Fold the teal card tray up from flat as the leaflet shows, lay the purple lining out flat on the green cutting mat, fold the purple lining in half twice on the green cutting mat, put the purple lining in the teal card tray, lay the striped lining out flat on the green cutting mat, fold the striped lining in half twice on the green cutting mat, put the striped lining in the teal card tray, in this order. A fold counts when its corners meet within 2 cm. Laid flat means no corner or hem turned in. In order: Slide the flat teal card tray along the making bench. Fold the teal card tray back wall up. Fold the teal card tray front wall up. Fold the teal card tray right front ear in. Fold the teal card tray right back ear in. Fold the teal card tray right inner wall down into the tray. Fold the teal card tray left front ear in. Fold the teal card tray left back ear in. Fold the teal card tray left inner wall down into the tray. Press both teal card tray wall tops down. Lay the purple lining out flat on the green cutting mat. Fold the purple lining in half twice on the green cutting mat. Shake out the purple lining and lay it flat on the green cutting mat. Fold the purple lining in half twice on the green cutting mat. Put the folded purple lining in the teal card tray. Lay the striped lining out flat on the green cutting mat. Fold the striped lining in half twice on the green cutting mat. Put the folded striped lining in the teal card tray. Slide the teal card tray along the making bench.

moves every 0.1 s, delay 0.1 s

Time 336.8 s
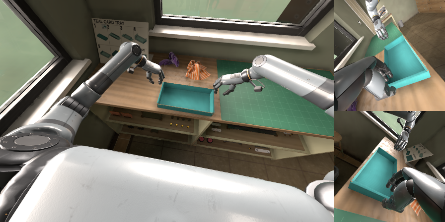C560 R580629353495600503410495542031t517523624i526571624m506570625r485571621e623555261 L483626373505600502401505487025t516474624i525432625m506433624r486432621e411591297 E510560

R499486493499515499500 L492487497499482501500
R499488492500515500500e507481486 L492488496499482500500
R499488493500515500500 L493489496500482500500
R498489492500514500500 L493491496500482501500
R498491492500514500500 L494492497500482500500
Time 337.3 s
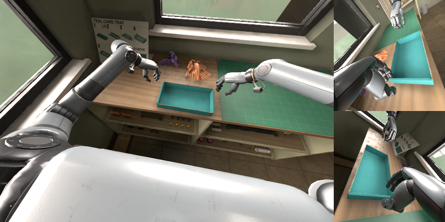C560 R580621349497600503425496566031t517523624i526571624m506570625r485571621e626545253 L479619371503600503411504455025t516474624i525432625m506433624r486432621e404591291 E510560

R499492492499515500500 L495494497500482500500
R499493492499515499500 L494495496499482501500
R498494493500515499500 L494496496499482501500
R498495492500515500500 L495495496500482500500
R498494492499515500500 L495495496500482500500
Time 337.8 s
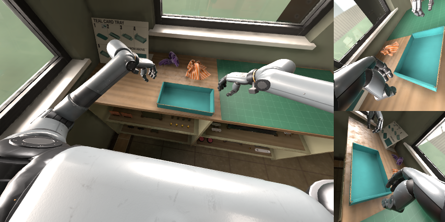C560 R579617345499600502444498583031t517523624i526571624m506570625r485571621e628542248 L476616369502600503429503430025t516474624i525432625m506433624r486432621e402593287 E510560

R498494492499515500500 L495494496499482501500
R498494492500515500500 L495495496499483501500
R498494493500515500500 L495495496500483501500
R498495492500515500500 L495495496500482500500
R498495492500514500500 L494495496499482500500
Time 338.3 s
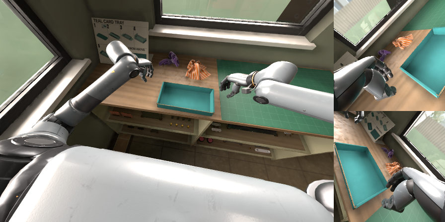C560 R578614341500600502469498595031t517523624i526571624m506570625r485571621e628541242 L473613367500600502456502410025t516474624i525432625m506433624r486432621e402595284 E510560

R499494492499514500500 L494495496499482501500
R499494493499515500500 L495495497499482501500
R499495493499514500500 L496495497499483501500
R499496494500513500500 L496496497500485501500
R498496495500510500500 L497496498500488500500
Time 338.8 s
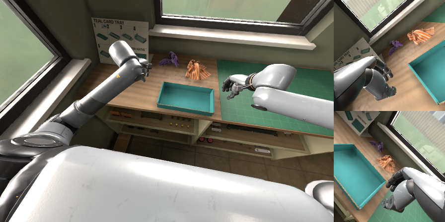C560 R577611337500600501496499600031t517523624i526571624m506570625r485571621e629540240 L470610365499600501489501401025t516474624i525432625m506433624r486432621e405598285 E510560

R498497495499507500500 L497497498500491500500
R499498497499505500500 L498498498500494501500
R500499499
hold
hold
